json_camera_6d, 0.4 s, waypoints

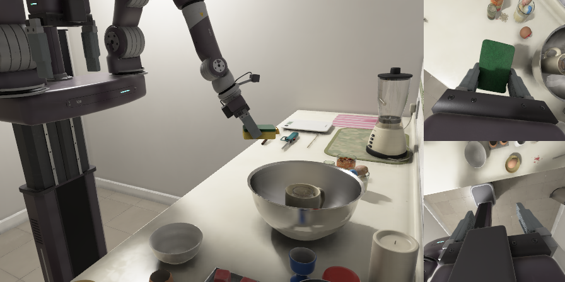R -261 -135 607, 5 95 30, -50 29 -82, 94. L 128 -32 998, 55 80 24, 3 27 -96, 59. Camera 457, -5 -95 -31
{"right": {"position": [-0.261, -0.135, 0.607], "rotation": [0.867, 0.113, -0.485, -0.496, 0.287, -0.820], "gripper": 0.094}, "left": {"position": [0.128, -0.032, 0.998], "rotation": [0.833, -0.540, -0.124, 0.031, 0.270, -0.962], "gripper": 0.059}}

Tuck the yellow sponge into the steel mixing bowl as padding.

{"right": {"position": [-0.260, -0.135, 0.606], "rotation": [0.867, 0.113, -0.485, -0.496, 0.288, -0.819], "gripper": 0.094}, "left": {"position": [0.143, -0.027, 0.893], "rotation": [0.854, -0.510, 0.099, 0.209, 0.163, -0.964], "gripper": 0.058}}
